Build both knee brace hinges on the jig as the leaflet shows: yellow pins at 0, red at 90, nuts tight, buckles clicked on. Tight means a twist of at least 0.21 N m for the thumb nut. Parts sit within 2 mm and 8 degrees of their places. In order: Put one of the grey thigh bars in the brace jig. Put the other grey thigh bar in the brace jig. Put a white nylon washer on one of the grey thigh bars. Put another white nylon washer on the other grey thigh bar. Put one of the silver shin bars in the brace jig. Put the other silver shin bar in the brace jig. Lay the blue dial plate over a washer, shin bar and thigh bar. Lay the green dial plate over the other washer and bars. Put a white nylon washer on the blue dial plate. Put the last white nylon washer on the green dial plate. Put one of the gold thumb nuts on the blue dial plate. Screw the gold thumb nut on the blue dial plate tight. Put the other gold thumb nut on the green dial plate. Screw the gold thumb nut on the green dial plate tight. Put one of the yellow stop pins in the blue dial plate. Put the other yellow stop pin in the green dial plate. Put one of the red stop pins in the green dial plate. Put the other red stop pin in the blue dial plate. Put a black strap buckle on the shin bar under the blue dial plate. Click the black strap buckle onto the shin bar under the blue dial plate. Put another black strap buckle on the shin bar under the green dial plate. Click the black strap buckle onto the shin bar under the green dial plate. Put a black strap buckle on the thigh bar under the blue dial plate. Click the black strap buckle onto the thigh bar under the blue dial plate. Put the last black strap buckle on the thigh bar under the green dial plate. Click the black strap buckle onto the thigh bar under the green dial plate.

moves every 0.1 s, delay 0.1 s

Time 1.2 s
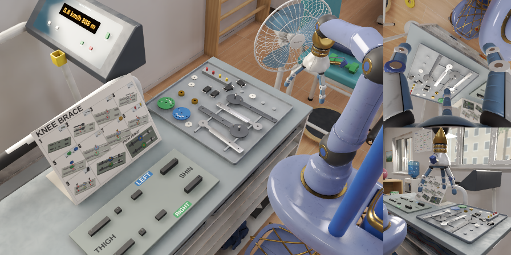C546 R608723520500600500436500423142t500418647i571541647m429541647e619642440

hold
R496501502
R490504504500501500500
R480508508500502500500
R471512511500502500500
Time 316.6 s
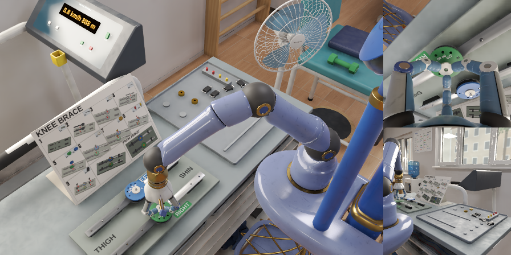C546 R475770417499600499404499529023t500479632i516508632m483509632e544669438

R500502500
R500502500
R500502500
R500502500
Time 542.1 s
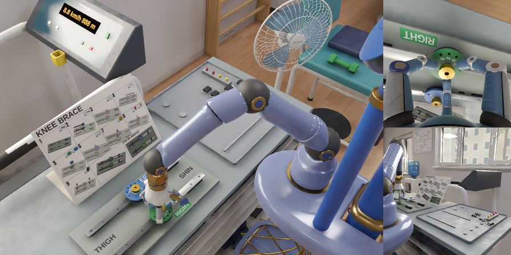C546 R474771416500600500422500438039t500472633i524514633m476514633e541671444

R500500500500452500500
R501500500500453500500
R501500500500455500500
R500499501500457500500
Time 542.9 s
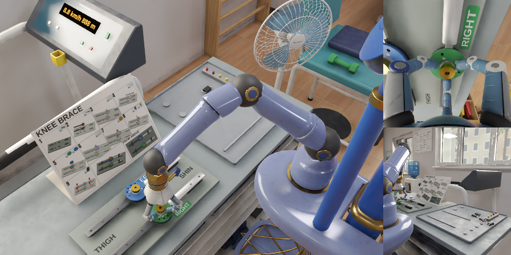C546 R474771415500600500547500412039t500472633i524514633m476514633e538674454

R500500500500479500500
R501500500500493500500
hold
R500499500t500502500m501500500
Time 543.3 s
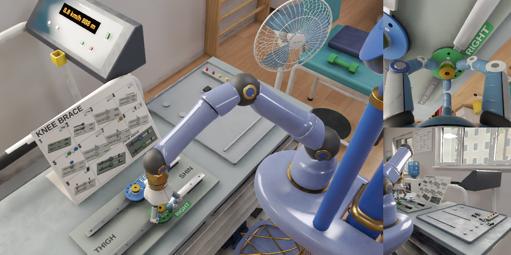C546 R474772415501600500573499432039t500472633i524514633m476514633e537676457

Ri498499500m502499500
R500500500500500500500
Rt500503500i498499500m502499500
Rt500504500i496497500m504497500
Ri496497500m504497500
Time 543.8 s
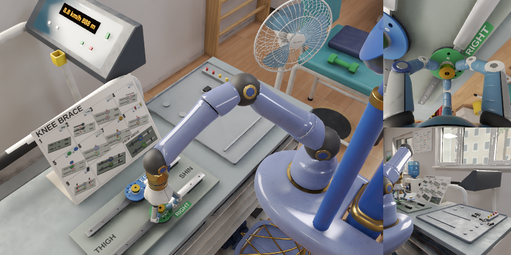C546 R474772415500600500573499432035t500475633i522513633m478513633e537676457

Rt500503500i496498500m504497500
Rt500503500i495498500m505498500
Rt500501500i495498500m501500500
Rt500500499i497499498m503499498
Rt500502498i495497496m506497496
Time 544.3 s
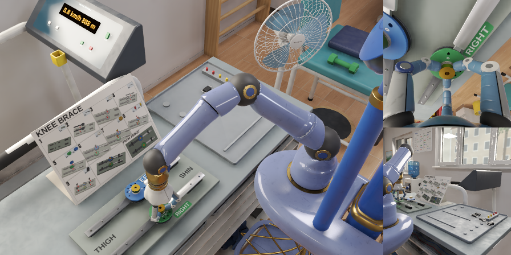C546 R474772415501600500573499432026t500478633i518510633m482510633e537676456

Rt500502498i496498497m505497497
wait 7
R500499500500513500500
R500499500500526500500
R500499500500531500500
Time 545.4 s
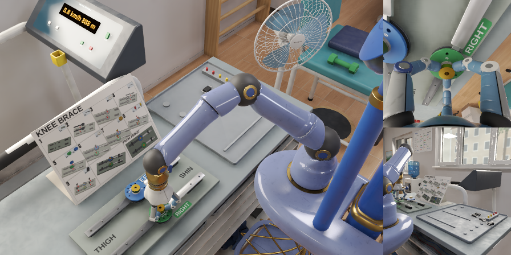C546 R474772415501600500563499422025t500478632i518510633m482510633e537675456

R501499500500532500500i496498497m504497497
R500499500500534500500t500503499i495497497m505496497
R500499500500535500500t500503498i494497496m506496496
R500499500500536500500
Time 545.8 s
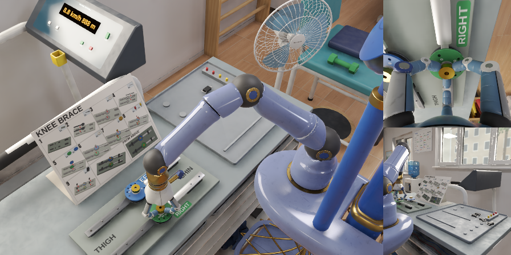C546 R474772415500600499518499402025t500478632i518509632m482510632e538673453

R501499500500537500500
R501499500500538500500m505496497
R500499501500539500500i494498497
R500498501500540500500
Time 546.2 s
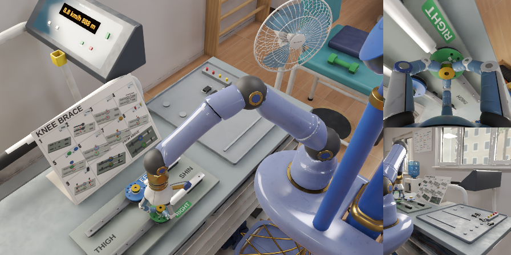C546 R474772416500600499462499407025t500478632i518509632m482509632e540672448

R500498500500541500500
R500499500500541499500
R500499500500542499500
R501499500501542500500
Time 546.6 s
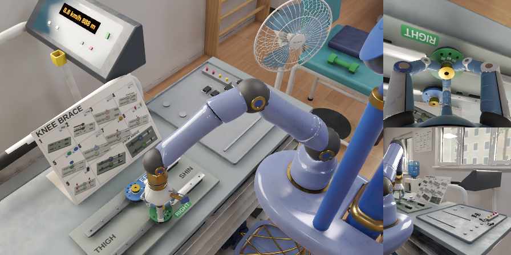C546 R474772416500600499415500447025t500478632i518509632m482509632e541671444

R501499500501542500500
R500499500500542500500
R500499500500543500500
R501499500500543500500
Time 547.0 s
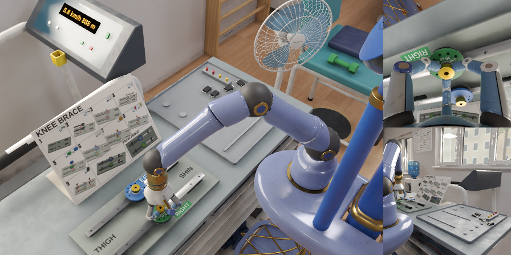C546 R475772417500600500400500509025t500478632i517509632m482509632e542670439

R501498500500543500500
R501498500500542500500
R501499500500542500500
R500500500501542500500
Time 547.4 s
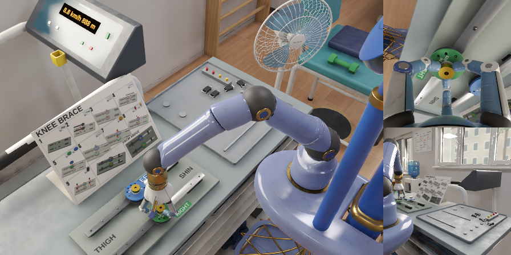C546 R476771416500600500426501567025t500478632i517509632m482509632e543669435

R500499500501542500500
R500499500500542500500
R501499500500541500500
R501499499501540500500
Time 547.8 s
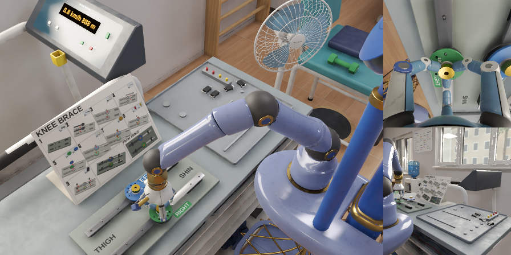C546 R476772416501600500481501598025t500478632i517509632m482509632e544670430

R501499499501539500500
R500499500500538500500
R500499500500538500500i495497497
R500499500500537500500
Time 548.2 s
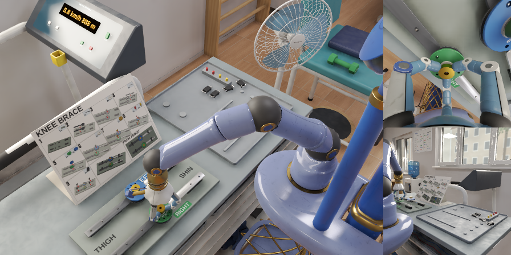C546 R476772415501600500539500592025t500478632i517509632m482509632e546670426

R500499500500536500500t500503499
R500499500501535500500
R500499499501533500500
R500499499500532500500
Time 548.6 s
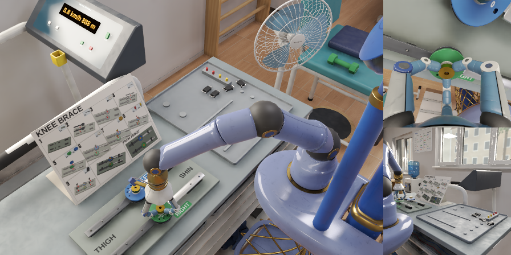C546 R476772415501600500581499559025t500478632i518509632m482509632e547671422

R500499500500528500500
R500499500500517500500
Rt500502499i496498497m504496497
Ri496498498
